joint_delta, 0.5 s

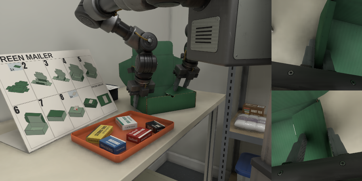R joints 97 -2 -122 100 -54 -23 0, 529 7 74, 40 12 -91, 19 -98 -5, 43. L joints 88 27 -124 118 -64 -40 11, 483 231 22, 39 8 -92, 20 -98 0, 9. Torso joints 800. Base. Camera -412 444 308, 95 -22 -23, -23 -97 -1

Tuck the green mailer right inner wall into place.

R473491473474503484483478 L498494495504494477512492 B500500500
